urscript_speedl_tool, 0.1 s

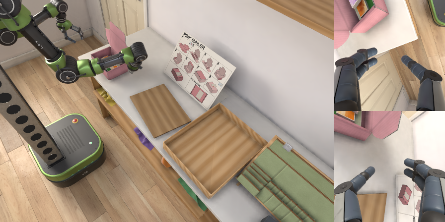R -137 918 1040, 5 63 77, 53 -67 52, 59, tips 0 -39 145, 12 38 146, -12 38 147. L -564 964 1315, 49 87 0, -87 49 -11, 49, tips 0 34 145, 12 -33 147, -12 -33 147. Base. Camera 1089, 3 80 60, 100 -4 0

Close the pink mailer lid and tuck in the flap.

speedl(in_tool([-0.029, 0.053, 0.010, -0.37, -0.03, 0.67]), a=5) # right
rq_move(134) # right
set_thumb([0.000, 0.000, 0.000]) # right
set_index([0.000, 0.000, 0.000]) # right
set_middle([0.000, 0.000, 0.000]) # right
speedl(in_tool([0.000, 0.000, 0.000, 0.00, 0.00, 0.00]), a=5) # left
rq_move(155) # left
set_thumb([0.000, 0.000, 0.000]) # left
set_index([0.000, 0.000, 0.000]) # left
set_middle([0.000, 0.000, 0.000]) # left
set_base([0.000, 0.000, 0.00])
